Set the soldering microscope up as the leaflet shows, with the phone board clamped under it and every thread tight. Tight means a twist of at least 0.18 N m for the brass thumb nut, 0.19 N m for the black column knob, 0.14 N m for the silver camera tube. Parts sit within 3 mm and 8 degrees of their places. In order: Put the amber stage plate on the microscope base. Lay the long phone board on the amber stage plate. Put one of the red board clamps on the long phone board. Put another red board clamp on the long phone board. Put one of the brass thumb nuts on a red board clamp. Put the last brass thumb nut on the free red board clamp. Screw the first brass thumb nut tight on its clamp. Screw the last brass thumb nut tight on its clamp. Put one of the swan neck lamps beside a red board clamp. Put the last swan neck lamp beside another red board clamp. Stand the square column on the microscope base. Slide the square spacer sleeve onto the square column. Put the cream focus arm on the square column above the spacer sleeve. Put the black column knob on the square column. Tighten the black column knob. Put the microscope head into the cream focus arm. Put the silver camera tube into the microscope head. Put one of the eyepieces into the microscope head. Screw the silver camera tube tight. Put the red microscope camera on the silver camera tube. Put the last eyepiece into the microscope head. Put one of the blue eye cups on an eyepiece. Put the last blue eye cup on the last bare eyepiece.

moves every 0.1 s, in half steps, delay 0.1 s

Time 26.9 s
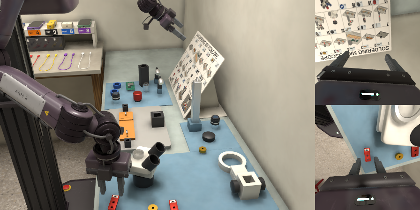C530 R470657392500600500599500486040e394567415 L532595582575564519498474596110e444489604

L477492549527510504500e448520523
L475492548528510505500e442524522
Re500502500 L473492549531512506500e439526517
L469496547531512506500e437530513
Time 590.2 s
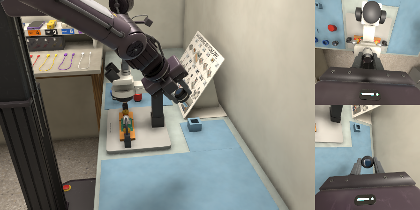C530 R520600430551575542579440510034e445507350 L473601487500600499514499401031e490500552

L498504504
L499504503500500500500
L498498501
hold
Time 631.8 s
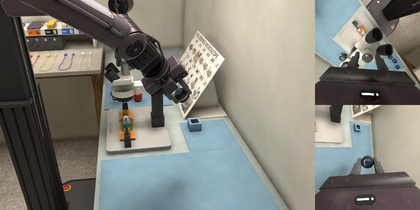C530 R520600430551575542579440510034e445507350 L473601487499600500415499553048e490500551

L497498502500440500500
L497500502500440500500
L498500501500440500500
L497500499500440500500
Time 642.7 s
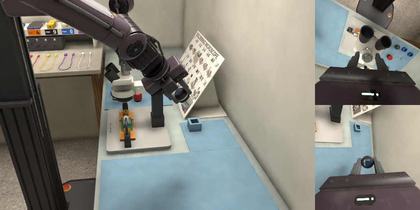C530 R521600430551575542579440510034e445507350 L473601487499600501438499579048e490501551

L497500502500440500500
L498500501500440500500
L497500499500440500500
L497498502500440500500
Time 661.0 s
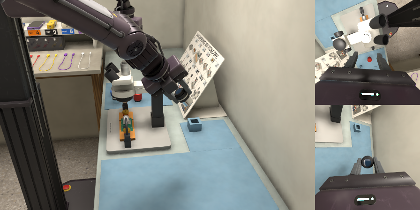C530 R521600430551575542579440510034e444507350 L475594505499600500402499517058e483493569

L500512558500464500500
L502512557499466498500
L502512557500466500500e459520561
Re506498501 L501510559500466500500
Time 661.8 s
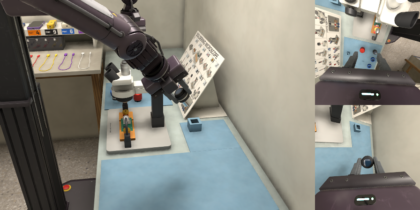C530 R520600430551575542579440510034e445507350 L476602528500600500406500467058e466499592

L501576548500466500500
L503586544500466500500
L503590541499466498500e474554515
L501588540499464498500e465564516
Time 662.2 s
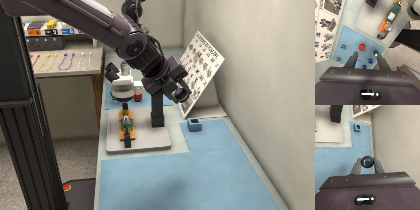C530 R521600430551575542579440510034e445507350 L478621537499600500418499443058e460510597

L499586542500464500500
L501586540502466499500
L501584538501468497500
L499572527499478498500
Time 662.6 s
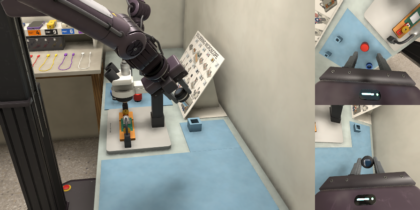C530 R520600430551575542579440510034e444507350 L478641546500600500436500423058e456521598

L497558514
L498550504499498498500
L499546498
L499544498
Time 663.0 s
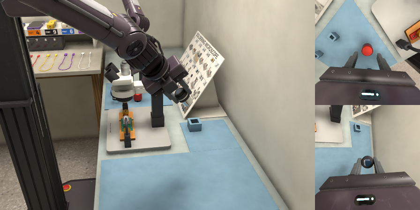C530 R520600430551575542579440510034e444507350 L478654548500600500439500420058e457527595

L499544498
L500540500
L498532501
L497522499
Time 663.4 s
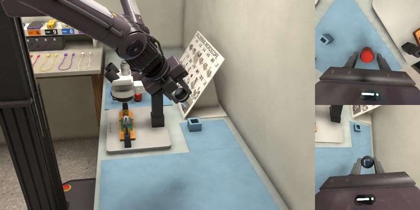C530 R521600430551575542579440510034e444507350 L478662548500600500439500421058e459533591

L499512498
L498506501
hold
hold
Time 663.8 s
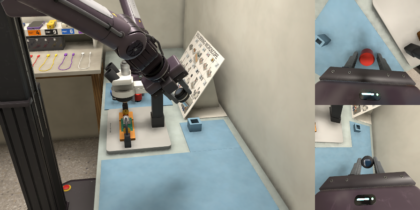C530 R520600430551575542579440510034e444507350 L478664548500600500439500421058e459534590

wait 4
L499498498
hold
L500500500
hold
hold
L499498503500500500503
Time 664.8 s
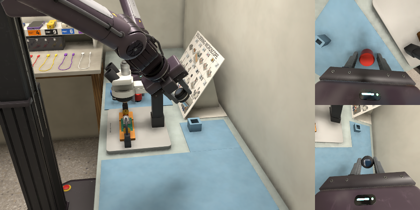C530 R520600430551575542579440510034e444507350 L478664548500600500439500421058e459534590

L501498504500500500464
hold
hold
hold
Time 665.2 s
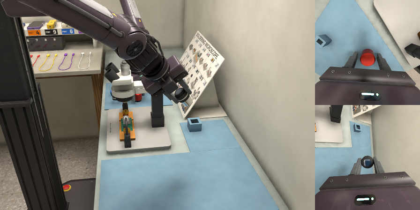C530 R520600430551575542579440510034e444507350 L479664548500600499439500421042e459534590

hold
hold
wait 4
L498488501
L498474501
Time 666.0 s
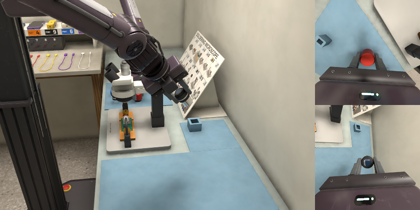C530 R521600430551575542579440510034e444507350 L479663548500600500439500421041e459533590

L500458500
L497446499
L498432497
L498422494
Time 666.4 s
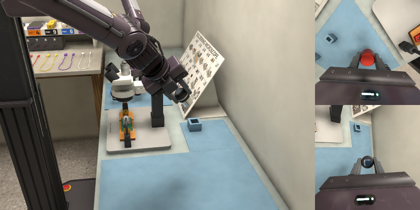C530 R520600430551575542579440510034e444507350 L479649548500600499439500421041e456527595

L497416488
L496412479
L496406476
L499404477
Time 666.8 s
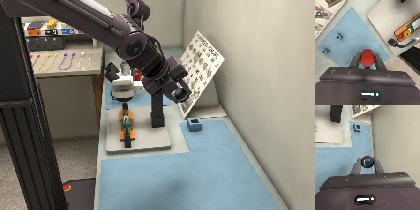C530 R520600430551575542579440510034e444507350 L478629543501600499439500421041e453518600

L500404478501500502500
L500404478
L500404478
L499408477
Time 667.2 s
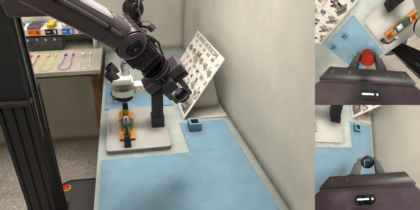C530 R521600430551575542579440510034e444507350 L479610539500600500439500421041e453510601

L495416465e530460484
L494424448e551446468
Re506498501 L492440433e570438450
L490458420e578448433
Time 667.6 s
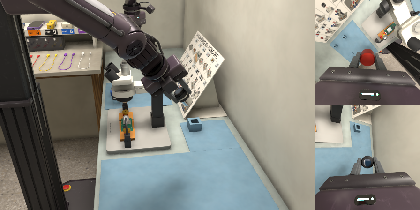C530 R520601430551575542580440510034e446506351 L477593526500600500439500421041e463499595

L490464413e578452419
L491462407e572452411
L488468407e562452403
L485472409
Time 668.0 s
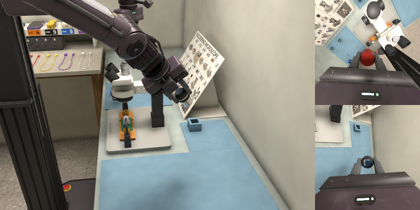C530 R521601429551575542579440510034e445507350 L476586507500600500439500421041e479488575

L486478418e539482414
L488488428e529478421
L492498445e518476433
L495506465
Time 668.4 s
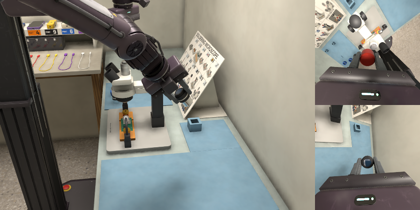C530 R521600429551575542579440510034e445506350 L474583491500600500439500421041e486483556

L496506479
L497502488
L497500495
hold
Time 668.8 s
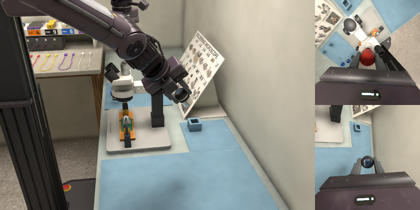C530 R521600430551575542579440510034e445507350 L474584487500600500439500421041e487484553

hold
hold
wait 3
L496498505
hold
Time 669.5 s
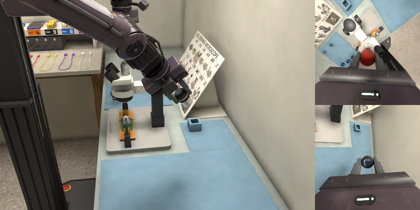C530 R521600430551575542579440510034e445507350 L474584488500600500439500421041e487484553

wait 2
L498500501
L497502499
L496506501
L497508502
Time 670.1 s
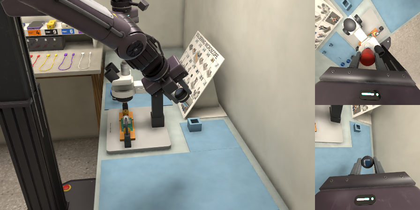C530 R521600430551575542579440510034e445507350 L473585487500600500439500421041e487484552

L497508502
L498510501
L498510501
L497510502
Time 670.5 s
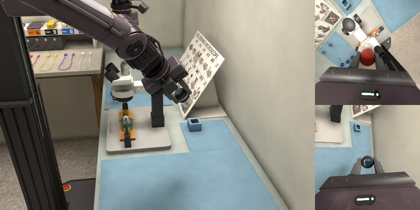C530 R520600430551575542579440510034e445507350 L474587487500600500439500421041e488486552

L497510502
L498508501
L498506501
L497504502
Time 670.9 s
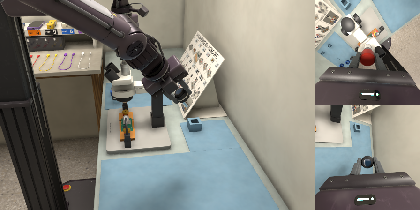C530 R521600430551575542579440510034e445507350 L474590487500600500439500421041e488487551

L497504502
L497504502
L497504502
L497502502
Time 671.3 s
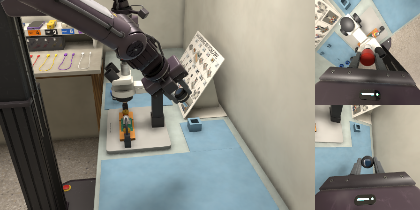C530 R520600430551575542579440510034e445507350 L473591487500600500439500421041e489488551

L497502502
L498502501
L498504501
hold
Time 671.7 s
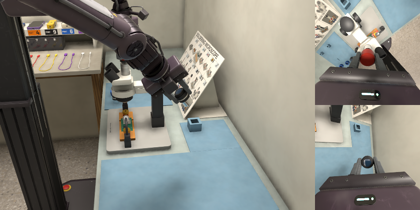C530 R520600430551575542579440510034e445507350 L473592487500600500439500421041e489489551

L497502502
L498504504e501496494
L499506503
L499504503
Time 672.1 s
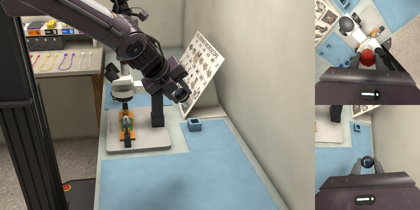C530 R521600430551575542579440510034e445506351 L473593487500600500439499421041e489488550

L498504501
L498502501
L497498502
hold
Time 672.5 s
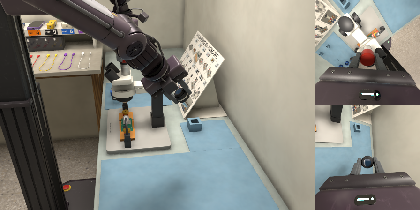C530 R520600430551575542579440510034e445506351 L473593487500600500439500421041e489489550

hold
hold
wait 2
L498498501500500500515
hold
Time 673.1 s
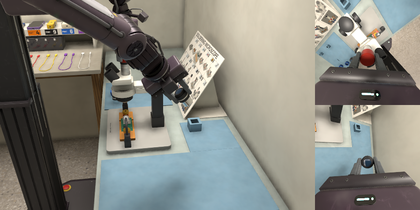C530 R520600430551575542579440510034e445506351 L473593487500600500439500421041e489489550

hold
hold
L498500504
hold
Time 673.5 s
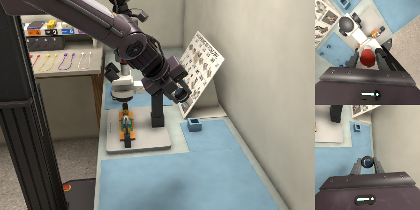C530 R521600430551575542579440510034e445506351 L474593487501600500439500421056e489489550

hold
hold
L497488502
L497476502
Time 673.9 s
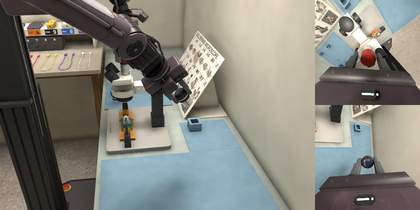C530 R521600430551575542579440510034e445506351 L473592487500600500439500421056e489488550

L498466501
L496460505500500500496
L492468524500502500500
L486482548498504501500
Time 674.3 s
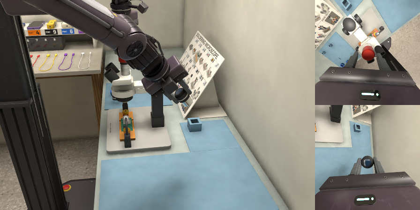C530 R520600429551575542579440510034e445506351 L473585491500600500438500421056e487484554

L480500574498506501506
L475516592500508500500
L472520595500508500500e461504582
L472518588501508502500
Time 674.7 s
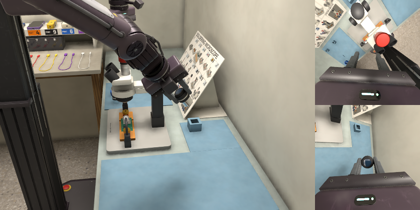C530 R521600430551575542579440510034e446506351 L468587508500600499435499424052e480484572

L479514565501506502500
L485510542500504500500
L491508533502504499500e473514535
L491508530500504500500e468542546
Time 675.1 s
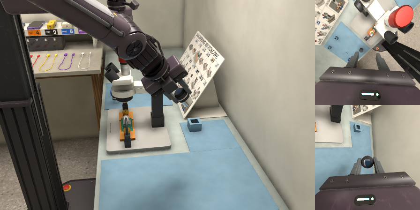C530 R520600430551575542579440510034e445506350 L465590519500600499431499427052e472486584

L488510532500504500503e454592564
L485532542502504499500
L482560548502506499500
L483576540500506500496
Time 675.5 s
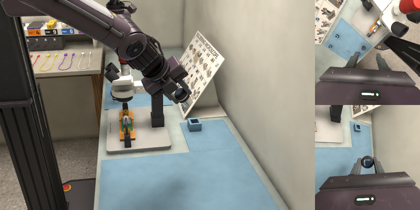C530 R520600430551575542579440510034e445507350 L462600528499600500428499430055e462502596

L483586533500506500500
L481588529499508498500
L480586528499508498500e456552520
Re508496502 L478586529500506500500e450554519
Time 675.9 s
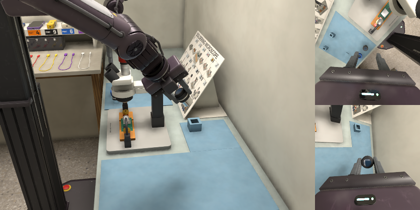C530 R521600430551575542579440510034e445507350 L459617534499600500425499434050e454513600

L476588533500506500500e450548515
L478588532499508498500e456540510
L480586528499508498500
L486574519
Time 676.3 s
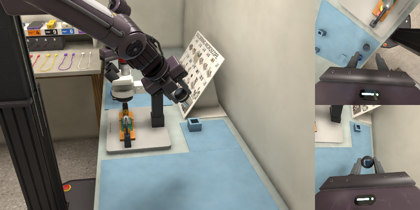C530 R520600430551575542579440510034e445506350 L454637541499600500421499438050e445523602

L493560507499502498500e498530489
L496552501e495532489
L497548499
L497544499
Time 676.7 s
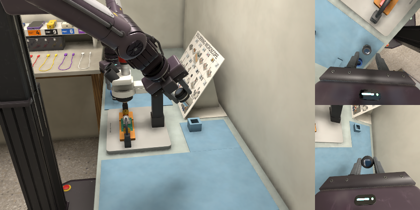C530 R520600430551575542579440510034e446506351 L453651542500600500421500439050e445529600

L498540501
L498536501
L497532499
L498524501
